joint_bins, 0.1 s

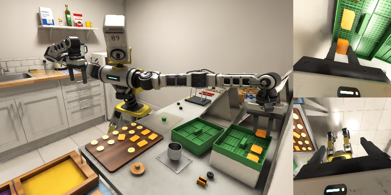R joints 122 37 -78 119 -52 103 -91, 281 -111 261, 0 0 -100, 0 -100 0, 110. L joints 67 105 -58 36 -95 94 -79, 88 806 135, 2 11 -99, -18 -98 -11, 33. Torso joints 353. Base. Camera 809 716 486, -78 -51 -35, -55 83 0

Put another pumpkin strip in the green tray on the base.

128 128 128 128 128 128 128 255 131 128 122 128 130 126 128 69 128 128 128 128
